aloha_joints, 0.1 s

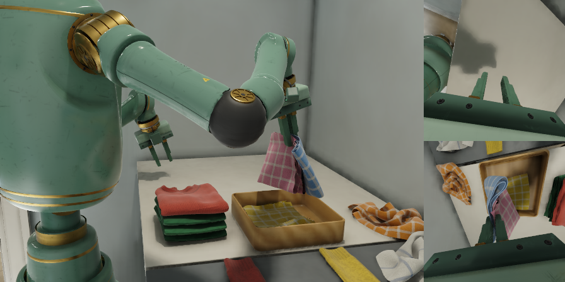R joints 35 64 -19 121 107 -125 7, 441 -378 1012, 28 -4 -96, -91 29 -28, 7. L joints 9 7 -37 128 47 -138 -19, 360 92 862, 35 -2 -94, 89 -30 34, 30. Torso joints 348. Base. Camera -233 -977 1222, 58 78 -24, 81 -59 1
[0.150, 0.123, -0.649, 2.226, 0.828, -2.411, -0.332, 0.28, 0.618, 1.113, -0.338, 2.111, 1.867, -2.177, 0.118, 0.07, 0.348, 0.000, 0.000, 0.000]

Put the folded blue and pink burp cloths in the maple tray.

[0.151, 0.121, -0.649, 2.225, 0.828, -2.413, -0.331, 0.28, 0.513, 1.150, -0.256, 2.127, 1.818, -2.113, 0.075, 0.00, 0.348, 0.000, 0.000, 0.000]
